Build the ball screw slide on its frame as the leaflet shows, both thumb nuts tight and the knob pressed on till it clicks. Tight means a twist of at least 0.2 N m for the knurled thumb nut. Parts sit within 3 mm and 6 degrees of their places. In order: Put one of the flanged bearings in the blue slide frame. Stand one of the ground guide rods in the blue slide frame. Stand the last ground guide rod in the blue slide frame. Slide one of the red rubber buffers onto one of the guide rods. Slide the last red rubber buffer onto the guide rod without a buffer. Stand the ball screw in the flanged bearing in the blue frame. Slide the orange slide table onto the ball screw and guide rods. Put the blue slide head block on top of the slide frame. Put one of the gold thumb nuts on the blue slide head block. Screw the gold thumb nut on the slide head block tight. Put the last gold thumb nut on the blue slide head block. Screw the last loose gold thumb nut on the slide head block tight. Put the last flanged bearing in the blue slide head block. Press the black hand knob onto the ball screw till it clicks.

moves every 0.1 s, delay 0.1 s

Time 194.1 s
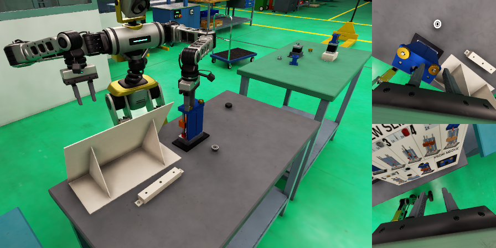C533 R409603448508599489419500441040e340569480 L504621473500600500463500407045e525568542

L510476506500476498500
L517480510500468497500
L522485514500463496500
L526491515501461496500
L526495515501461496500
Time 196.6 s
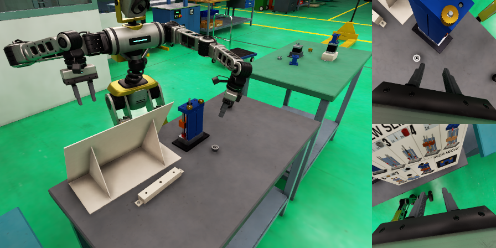C533 R409603448508599489419500441040e340569480 L539638479469595504512500599045e526580543

L494520482499461504500
L492520480499461504500
L491522479498461503500
L490523479498461503500e511509514
L491524480497462503500
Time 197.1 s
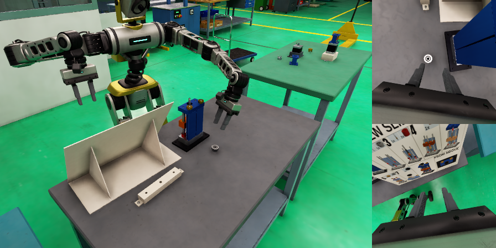C533 R409603448508599489419500441040e340569480 L535649469469593478443500582045e532587550

L492523482497465502500
L495523488498474502500
L498521494498484501500
L500513498499493500500
L500504500500498500500
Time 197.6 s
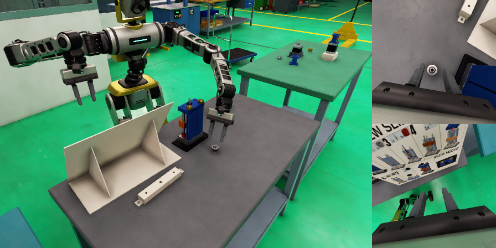C533 R409603448508599489419500441040e340569480 L532661462480590462412500547045e533591552

hold
hold
L500511500500500500507
L500521500
L499523500
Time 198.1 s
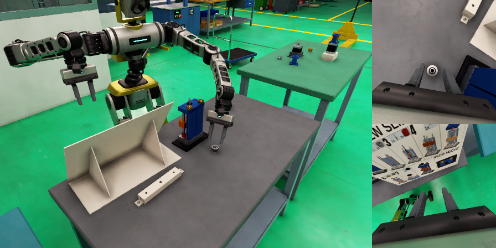C533 R409603448508599489419500441040e340569480 L532664462480591462411500546052e531594551

L500517499
L500510500
hold
hold
L500500500500500500460
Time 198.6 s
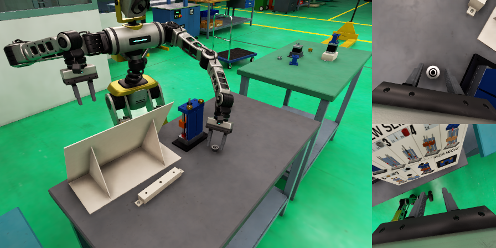C533 R409603448508599489419500441040e340569480 L532670462480590462411500546052e529596550

L500500500500500500460
L500500500500500500460
L500500500500500500490
L500498500500501500490
L500489501500505500490
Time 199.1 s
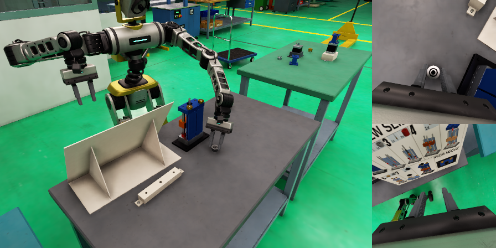C533 R409603448508599489419500441040e340569480 L532670462480590462411500546031e529596550

L501477503500511500500
L504470510500522500500
L506470516500531500500
L506477516500529500500
L504485513500521500500
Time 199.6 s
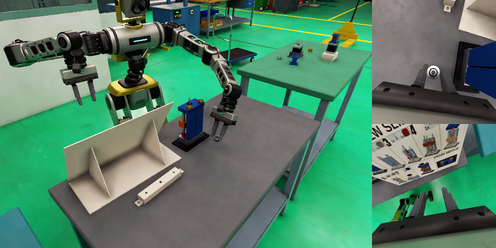C533 R409603448508599489419500441040e340569480 L534657467467591473436500577031e532591550

L502492507500511500500
hold
hold
hold
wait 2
L500495506500508500500
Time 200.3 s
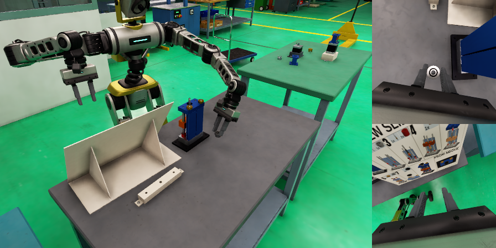C533 R409603448508599489419500441040e340569480 L535655469465591476444500583031e531590550

L499489512500517500500
L499483518500527500500
L498480522501534500500
L498478523501537500500
L499479523500538500500
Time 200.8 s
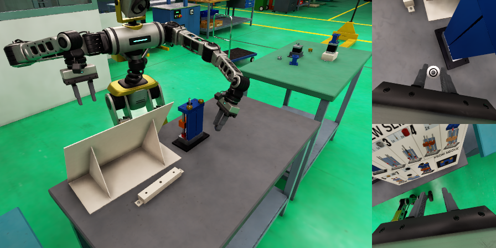C533 R409603448508599489419500441040e340569480 L534647478458591493484500599031e530585547

L500480521500539500500
L499481519500539500500
L500482517501538500500
L502483516501538500500
L501482515500539500500
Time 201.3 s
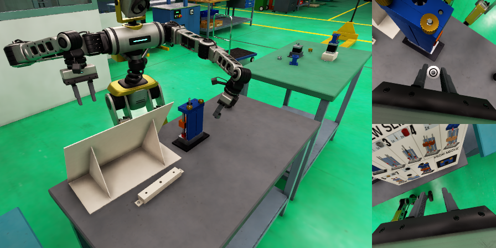C533 R409603448508599489419500441040e340569480 L534637488464590522552500585031e523580540

L501481513500539500500
L501481513500538500500
L500482511500538500500
L500482510500538500500
L498481507500538500500e507477506
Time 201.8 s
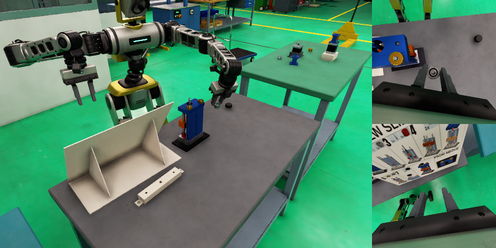C533 R409603448508599489419500441040e340569480 L535627495488591540596500530031e527573544

L497481504500538500500e504472506
L495482502500538500500e502471506
L493483501500538501500e501472506
L492483499500538501500e501476506
L491484497500538500500
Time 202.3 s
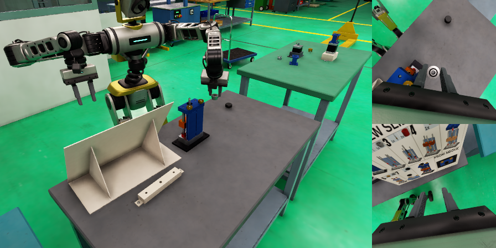C533 R409603448508599489419500441040e340569480 L533618496517591538591500460031e529558547

L490486495500538500500
L488486494500537500500
L486487493500537500500
L484488492500538500500
L482490490500538500500
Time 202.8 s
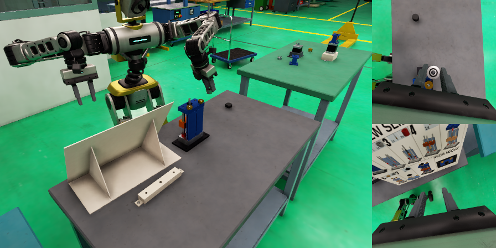C533 R409603448508599489419500441040e340569480 L526610493538591518543500410031e530551551

L481491489500538500500
L479493489500538501500
L477495489500538501500
L474498489500538500500
L473503489500537500500e502498504
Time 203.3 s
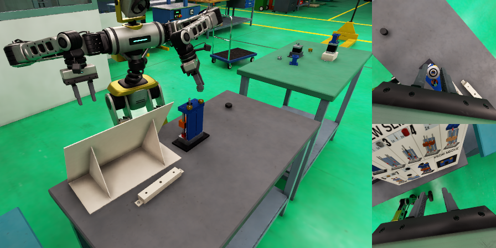C533 R409603448508599489419500441040e340569480 L515607488540591489474500404031e532548554

L475509491500534500500
L484514495500525500500
L493517498500515500500
L498512499500507500500
hold
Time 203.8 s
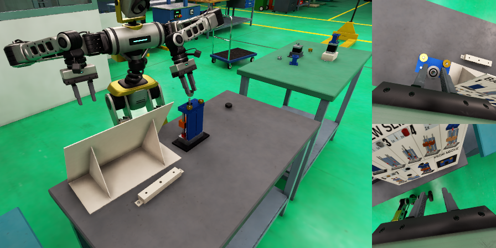C533 R409603448508599489419500441040e340569480 L506613484531591472433500426031e534551555

hold
hold
L500500500
L499501499
L499504499
L499507499
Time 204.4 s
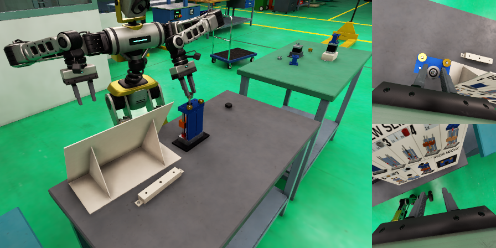C533 R409603448508599489419500441040e340569480 L506614484531591471433500426031e534551555

L499506500
L500502500
L500500500
hold
L500501500
L500509500
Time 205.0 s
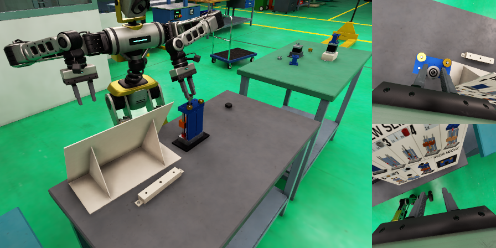C533 R409603448508599489419500441040e340569480 L506616484531591471433500426031e534552554

L499518501
L499519500
L499515500
L500508500
L500503500
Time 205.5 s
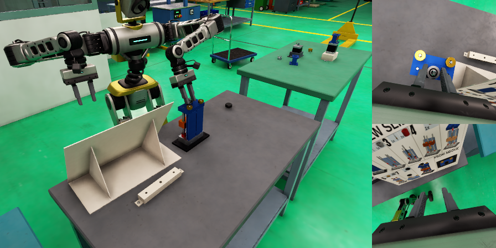C533 R409603448508599489419500441040e340569480 L506623484531590471433500426031e534556553

hold
hold
L500501500500499500514
L500501500500500500513
hold
hold
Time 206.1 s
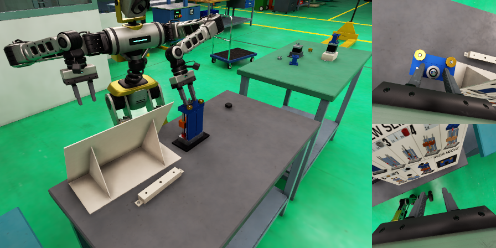C533 R409603448508599489419500441040e340569480 L506624484532590471433500426044e534556553

L500494500
L500484501
L503479508501499501500
L508481520502500502500
L514488530502500503500
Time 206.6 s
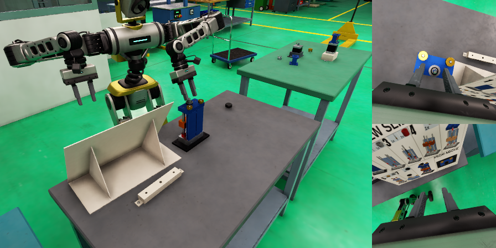C533 R408603448508599489419500441040e340569480 L507616488530591473433500426044e536552557

L520499537503500503500
L525508540504500503500
L527515541504500504500
L527518540504500505500e520510543
L527520540505500505500e517511544
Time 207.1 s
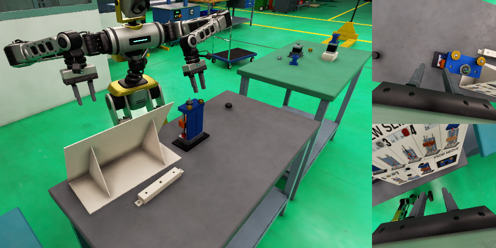C533 R409603448508599489419500441040e340569480 L520621509524595478433500426044e548555578

L527521539505500505500e514513544
L528523539505500505500
L529524537505500505500
L529525537505500505500
L529524536505500505500
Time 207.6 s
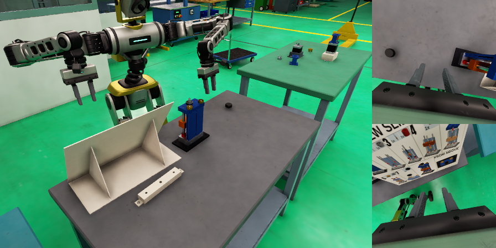C533 R409603448508599489419500441040e340569480 L535633529514598486432500426044e553564602

L528524536505500505500
L529525536505499504500
L530525536505499504500
L531524536504500504500
L531523536504500504500
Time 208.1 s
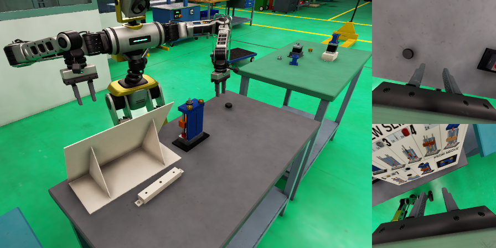C533 R409603448508599489419500441040e340569480 L551646548506600494433500426044e551571621

L530523535504500504500
L528525532503500503500
L522525526502500502500
L513523516502500501500
L506516507501500501500
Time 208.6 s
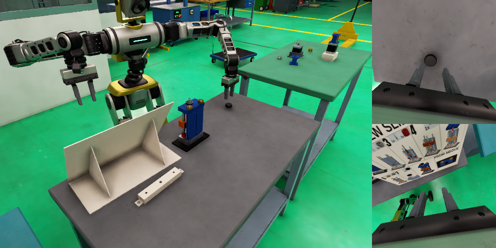C533 R409603448508599489419500441040e340569480 L563659563500600500433500426044e549575628

L502508502e502498497
hold
hold
hold
L499507500500500500516
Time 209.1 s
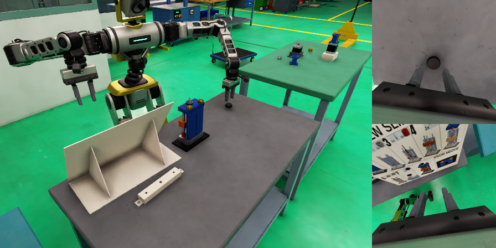C533 R409603448508599489419500441040e340569480 L564661564500600500433500426044e549574627

L499515500
L500521500
L501522500500500499500
L500519501
L500513501
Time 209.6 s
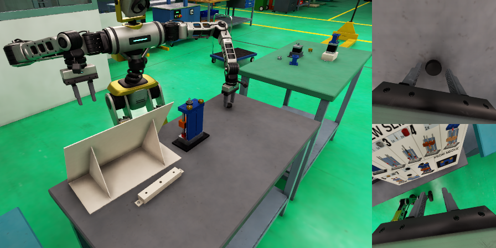C533 R409603448508599489419500441040e340569480 L564671564500600500433500426060e551576623

L500506500
L500502500
hold
hold
L500500500500500500460
L500500500500500500460
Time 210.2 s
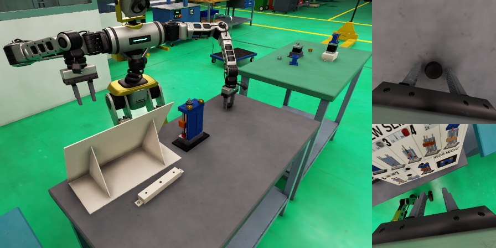C533 R409603448508599489419500441040e340569480 L564673564500600500433500426043e551577622

L500500500500500500460
L500500500500500500490
L499494500500500500490
L498485499500500500490
L495478494
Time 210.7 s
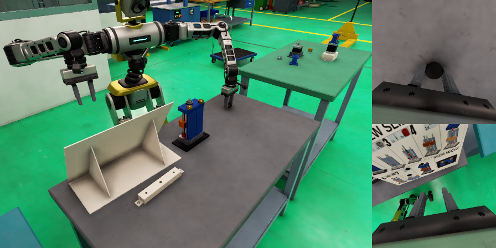C533 R409603448508599489419500441040e340569480 L563670564501600500433500426040e550576624

L488475486
L485477482
L487482482
L491490488
L496496495
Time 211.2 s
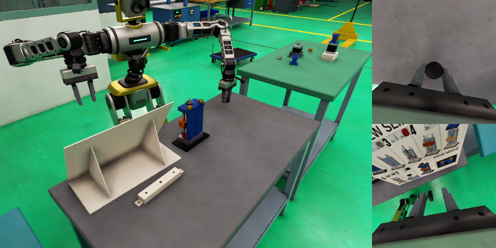C533 R409603448508599489419500441040e340569480 L557660556501600500433500426040e551574622

hold
hold
hold
L493493490
L485485480
L478478470
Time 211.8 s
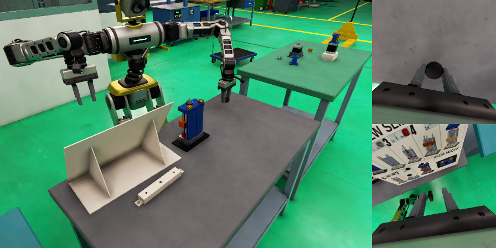C533 R409603448508599489419500441040e340569480 L555657553501600500433500426040e552573619

L474474464
L473471460
L473471461
L474470462e501486463
L474469462e498483461
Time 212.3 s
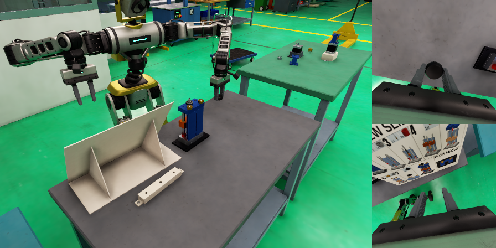C533 R409603448508599489419500441040e340569480 L542643534501600500433500426040e554568601

L474469462
L473469463
L472470464
L471471464
L471472463
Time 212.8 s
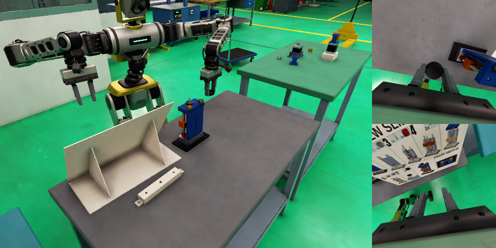C533 R409603448508599489419500441040e340569480 L527626514501600500433500426040e550561579

L471473462e481484460
L470474461
L469476461
L470484462
L473492465
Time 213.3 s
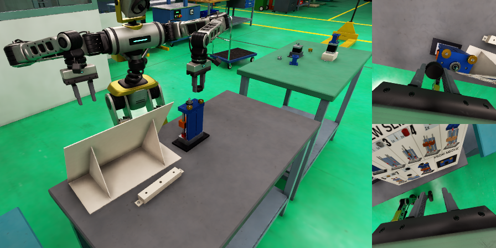C533 R409603448508599489419500441040e340569480 L511613494500600500433500426040e537554558

L482505476
L491514488
L498512497
hold
L500501500
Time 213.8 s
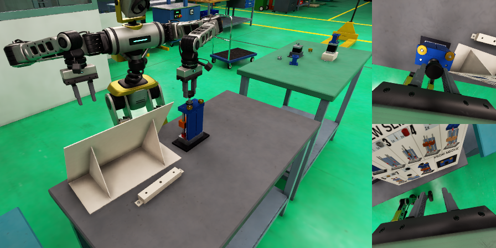C533 R409603448508599489419500441040e340569480 L504616485500600500433500426040e533556551

hold
hold
L500500501
L499501501
L500505501
L500509501
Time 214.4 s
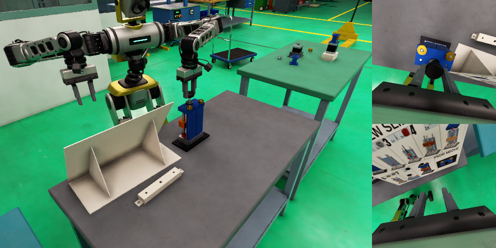C533 R409603448508599489419500441040e340569480 L504616485500600500433500426040e533557551

L500507500
hold
L500500500
hold
hold
L500503500
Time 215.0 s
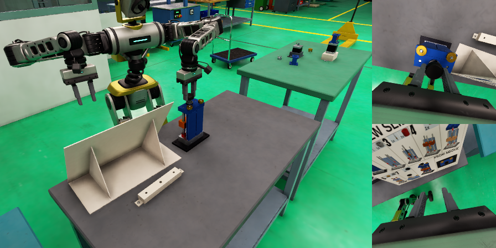C533 R409603448508599489419500441040e340569480 L504619485500600500433500426040e533558551

L500506500
L500508500
L500508500
L499506500
hold
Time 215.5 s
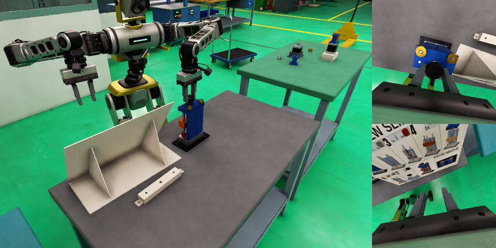C533 R408603448508599489419500441040e340569480 L504620485501600500433501426040e533559551

L500503500
L500501500
L500498500
L500496500
hold
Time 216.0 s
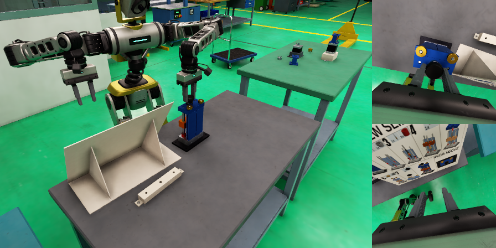C533 R409604448508599489419500441040e340569480 L504620485501600500433501426040e533559551

L499496500
L499496500499500500500
hold
hold
L500501500
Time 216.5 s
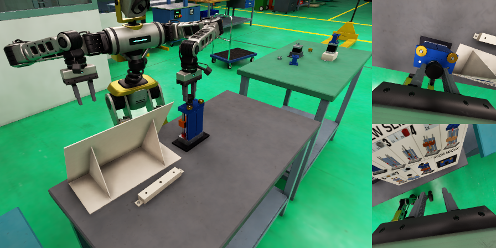C533 R409603448508599489419500441040e340569480 L504620486501600500433500426040e533558551

L500504500
L499506500
L499508500
hold
hold
L500505500
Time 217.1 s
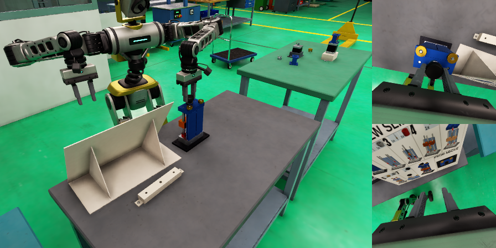C533 R408603448508599489419500441040e340569480 L504620486501600500433500426040e533559551

L500502500e500497501
L500499500
L499496500
L499495500
hold
hold
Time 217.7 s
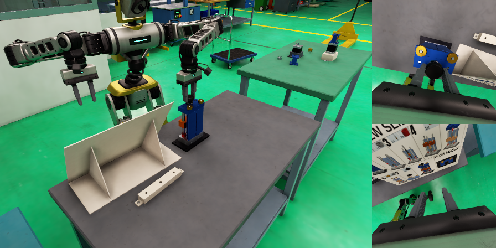C533 R409603448508599489419500441040e340569480 L504620486501600500433500426040e533558551

hold
L500501500
L500505500
L500508500
L500511500
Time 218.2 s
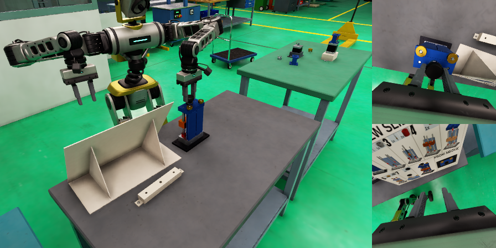C533 R409603448508599489419500441040e340569480 L504620486501600499433500426040e533558551

hold
hold
L500508500
L500504500
L500500500
L499497501
